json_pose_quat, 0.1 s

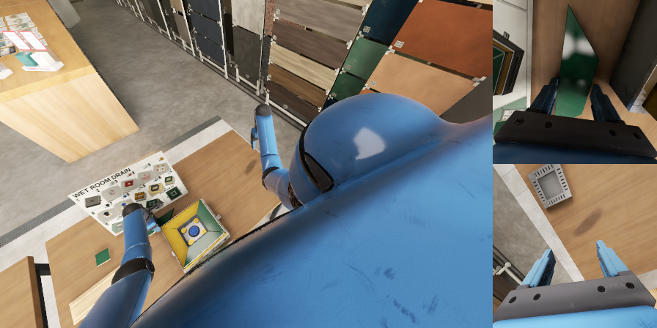R 487 -501 220, 0 0 -100, 28 96 0, 74. L 561 179 18, 0 0 -100, -100 3 0, 58. Base. Camera 83 -46 942, 41 -36 -84, -66 -75 0
{"right": {"position": [0.487, -0.501, 0.220], "rotation": [0.003, -0.139, -0.990, -0.001], "gripper": 0.074}, "left": {"position": [0.561, 0.179, 0.018], "rotation": [0.002, -0.697, 0.717, 0.001], "gripper": 0.058}, "base": [0.000, 0.000, 0.000]}

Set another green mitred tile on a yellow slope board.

{"left": {"gripper": 0.014}}
